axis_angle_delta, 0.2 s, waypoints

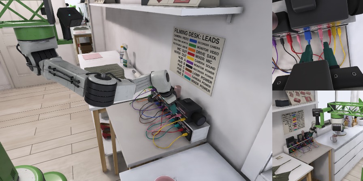R 919 -172 961, 39 0 -92, 0 -100 0, 30. Base. Camera 473 -799 1492, 30 82 -48, 94 -35 -1

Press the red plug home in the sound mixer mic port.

position: -2.4 -4.1 -1.7; rotation: 0.03 -1.00 0.00 9.0; gripper: 2.4
base: 0.0 0.0 0.0
